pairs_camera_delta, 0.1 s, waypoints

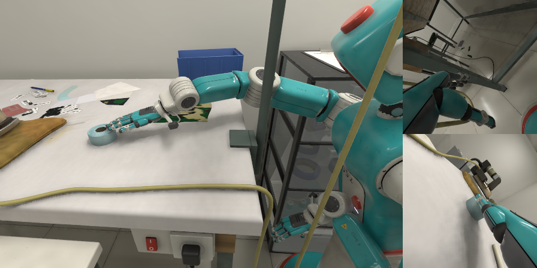R -161 11 522, -34 83 45, -93 -22 -29, 20, tips 37 69 49, 18 95 64, 2 102 67, -11 95 65, -26 81 56. L 238 278 578, 3 85 52, 100 2 -9, 63, tips 10 8 81, 14 -69 82, 3 -70 83, -8 -70 80, -19 -69 68. Camera 1058, -3 -85 -52

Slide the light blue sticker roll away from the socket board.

R: position x=-16 y=+3 z=+3 rotation rx=-0.1 ry=-0.4 rz=+2.6 grip=+1 thumb thumb_x=+0 thumb_y=+0 thumb_z=-1 index index_x=+0 index_y=+0 index_z=+0 middle middle_x=+0 middle_y=+0 middle_z=+0 ring ring_x=+0 ring_y=+0 ring_z=+0 little little_x=+0 little_y=+0 little_z=+0 | L: position x=+0 y=+0 z=+0 rotation rx=+0.0 ry=+0.0 rz=+0.0
